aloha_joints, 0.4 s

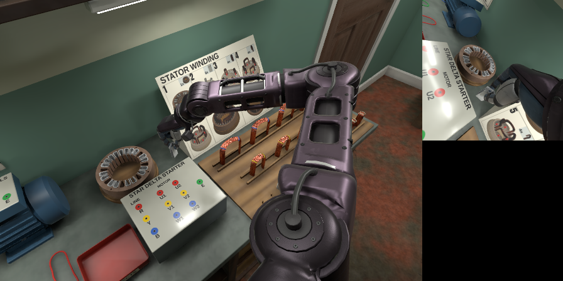R joints 71 93 -85 111 76 -41 17, 426 -397 156, 0 1 -100, 99 12 0, 1, tips 13 29 105, 13 49 105, 5 37 56, -9 35 50, -18 34 45. Torso joints 686. Base. Camera 106 -46 674, 32 -59 -74, -90 -44 -4
[1.243, 1.627, -1.483, 1.937, 1.322, -0.712, 0.302, 0.01, 0.013, 0.029, 0.105, 0.013, 0.049, 0.105, 0.005, 0.037, 0.056, -0.009, 0.035, 0.050, -0.018, 0.034, 0.045, 0.686, 0.000, 0.000, 0.000]

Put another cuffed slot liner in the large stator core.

[1.256, 1.372, -1.433, 1.790, 1.013, -0.906, 0.735, 0.00, 0.014, 0.036, 0.103, 0.014, 0.042, 0.103, 0.005, 0.036, 0.057, -0.009, 0.035, 0.050, -0.018, 0.034, 0.045, 0.686, 0.000, 0.000, 0.000]
